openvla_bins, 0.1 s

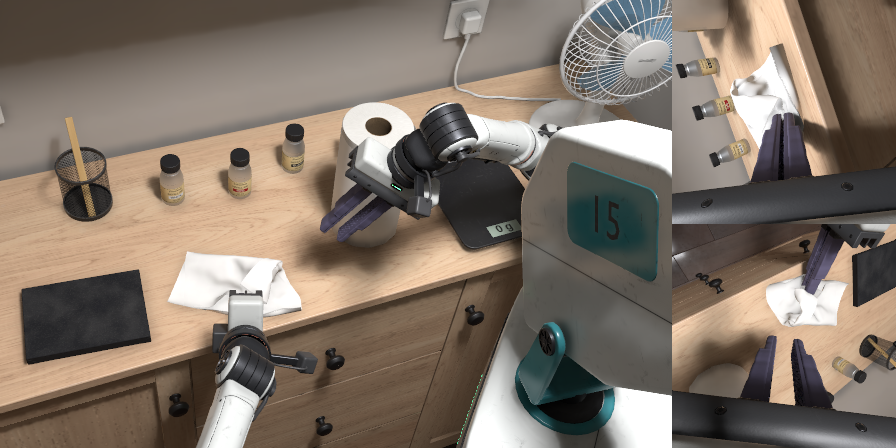R 0 5 1277, -57 48 67, -81 -47 -35, 20. L -143 124 1333, -10 -27 96, -5 96 26, 2. Camera 1962, 9 -65 -76

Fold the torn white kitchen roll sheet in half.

128 128 128 128 129 128 39 128 128 128 128 128 128 1
